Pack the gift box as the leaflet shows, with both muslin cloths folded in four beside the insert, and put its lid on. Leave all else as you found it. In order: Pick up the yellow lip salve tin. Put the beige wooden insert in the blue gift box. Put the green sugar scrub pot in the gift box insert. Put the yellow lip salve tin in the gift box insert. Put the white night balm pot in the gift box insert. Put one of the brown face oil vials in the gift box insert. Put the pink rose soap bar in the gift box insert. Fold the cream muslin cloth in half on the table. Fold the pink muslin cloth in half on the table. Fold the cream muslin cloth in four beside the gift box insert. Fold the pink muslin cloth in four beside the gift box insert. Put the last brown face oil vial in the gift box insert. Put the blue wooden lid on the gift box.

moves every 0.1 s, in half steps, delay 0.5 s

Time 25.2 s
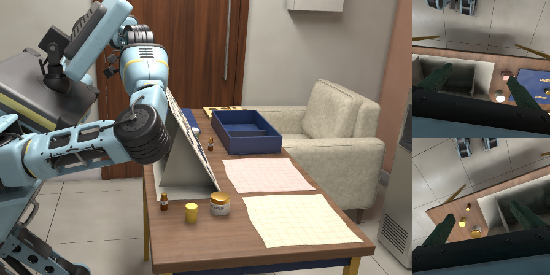C522 R460599514500600500495500600110e471579446 L446603592500600500495500600110e393553647

hold
B500499500
B500496501
B499491502
B499486503
B499482504
B499479506
B499476506
B499472507
B498469508
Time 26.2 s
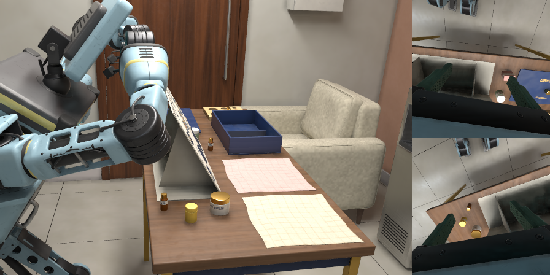C522 R460599511500600500494500600110e472579443 L446603589500600500494500600110e392553644

B498467508
B498465508
B498463509
B498462510
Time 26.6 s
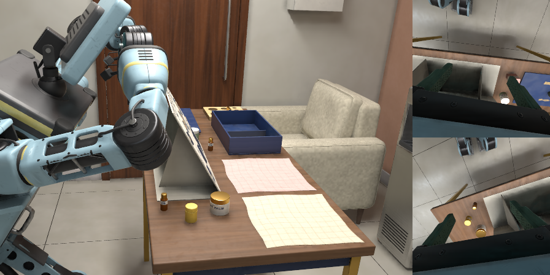C522 R460599502500600500492500600110e473579435 L445603580500600500492500600110e390553634

B498462509
B498463509
B498464509
B498464509
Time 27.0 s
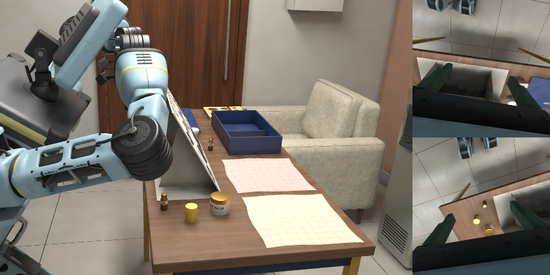C522 R461599491500600500490500600110e475579422 L443603568500600500490500600110e387553619

B498465508
B498468508
B499471507
B499474506
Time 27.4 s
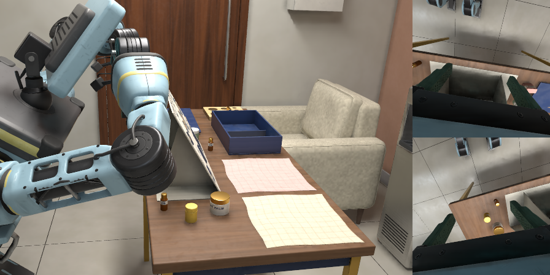C522 R461599475500600500487500599110e478579409 L442603552500600500487500599110e384553603

B499477506
B499481505
B499485504
B499489503
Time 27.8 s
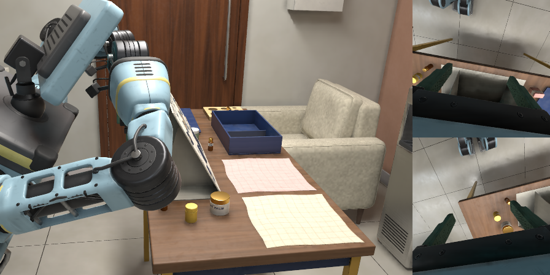C522 R462599464500600500485500599110e481579397 L441603541500600500485500599110e382553589

B499493502
hold
B500499501
B500498502
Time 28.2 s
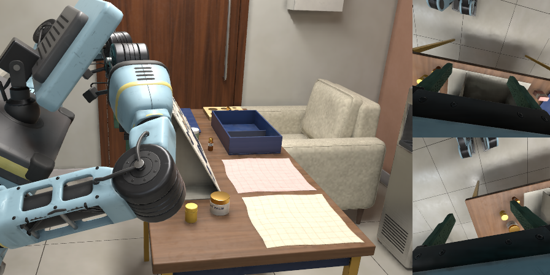C522 R463599456500600500483500599110e482579390 L441603532500600500483500599110e381553581

B500496504
B500494506
B500492508
B500490510
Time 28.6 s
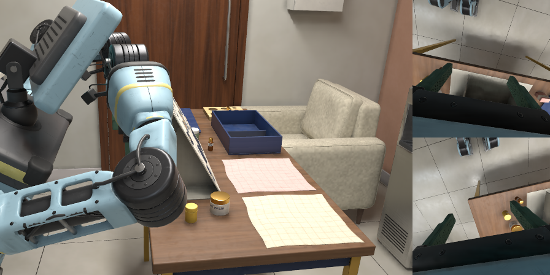C522 R463599455500600500483500598110e483579389 L440603530500600500483500598110e381553579

B500489511
B501487513
B501486515
B500484516
